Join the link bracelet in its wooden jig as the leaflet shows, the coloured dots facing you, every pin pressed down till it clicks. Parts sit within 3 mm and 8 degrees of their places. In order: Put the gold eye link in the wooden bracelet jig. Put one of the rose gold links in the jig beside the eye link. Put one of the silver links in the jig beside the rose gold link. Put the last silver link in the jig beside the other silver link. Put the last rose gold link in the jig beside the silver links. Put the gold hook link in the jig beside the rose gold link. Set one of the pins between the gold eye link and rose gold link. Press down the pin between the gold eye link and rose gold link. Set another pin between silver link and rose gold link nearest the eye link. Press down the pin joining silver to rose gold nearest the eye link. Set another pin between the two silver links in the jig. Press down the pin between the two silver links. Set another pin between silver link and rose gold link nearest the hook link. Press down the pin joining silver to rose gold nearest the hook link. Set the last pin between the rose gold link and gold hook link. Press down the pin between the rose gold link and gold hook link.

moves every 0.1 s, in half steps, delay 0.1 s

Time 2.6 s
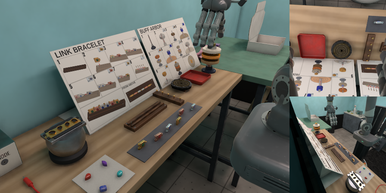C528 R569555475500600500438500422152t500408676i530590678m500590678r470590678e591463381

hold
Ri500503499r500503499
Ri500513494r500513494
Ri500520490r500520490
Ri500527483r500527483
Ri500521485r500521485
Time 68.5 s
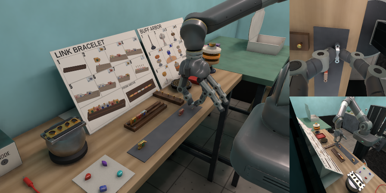C528 R548607438508599494582490443003t500485676i530615665m500511678r470615665e632499432

R437470489i500492505r500492505e449492520
R413488482500504500500i500492505r500492505e421500535
R400498480500504500500i500492505r500492505e407506540
R400500480500504500500i500493504r500493504e405510535
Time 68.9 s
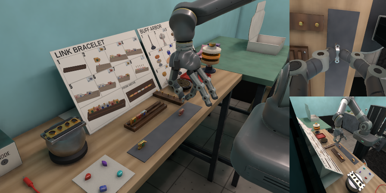C528 R535600435508599494581490442003t500485676i530605671m500511678r470605671e621498436

R402500481
R402500481500504502500
R415504484
R437508487
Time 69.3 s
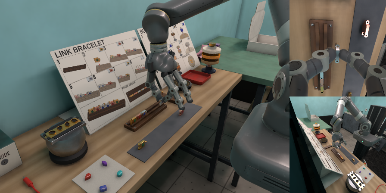C528 R512600431509599493579489439003t500485676i530599675m500511678r470599675e600500442

R465508492502502502500i500498500r500499500
hold
R500500502i500498501r500498500
Ri500498501r500497501
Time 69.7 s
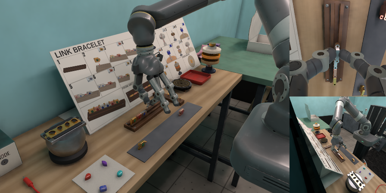C528 R503602429509599494578489438003t500485676i530596675m500511678r470597675e591501443

R500500500
R500512500500500502500
R502526500502500502500e503516512
R502530500
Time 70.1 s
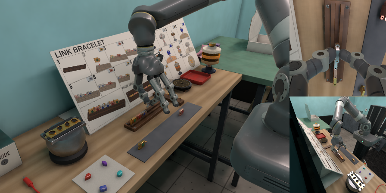C528 R503603429508600494578490438003t500485676i530595676m500511678r470595676e591502444

R502524498
R500514498
R496506496
R495502493
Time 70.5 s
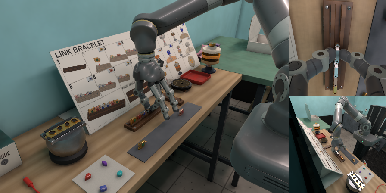C528 R504608429507600495578491438003t500485676i530595676m500511678r470595676e590505446

R493500491
R493500491
R495500493
R496500496
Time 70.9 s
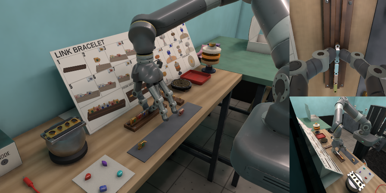C528 R502608428507600495578491438003t500485676i530595676m500511678r470595676e589505446

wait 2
Rt500505498m500491496
Rt500501499m500498499
Rt500499500m500501500
Rt500498500m500502500
Rt500497500m500503500
Rt500494500i500504498m500506500r500504498
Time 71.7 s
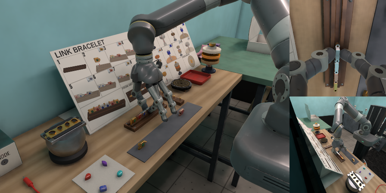C528 R502608427507600495578491438007t500483676i530595676m500514678r470595676e588505446

Rt500494500i500516491m500507500r500516492
Rt500496500i500517491m500505500r500520489
Ri500516490r500518488
Ri500514490r500513490
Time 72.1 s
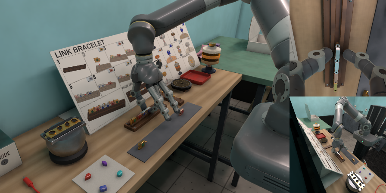C528 R502608427507600495578491438019t500478676i530610668m500520678r470611668e588505446

R500494500i500512491r500510492
R500478500i500509493r500507494
R506466501
R526466501r500502498
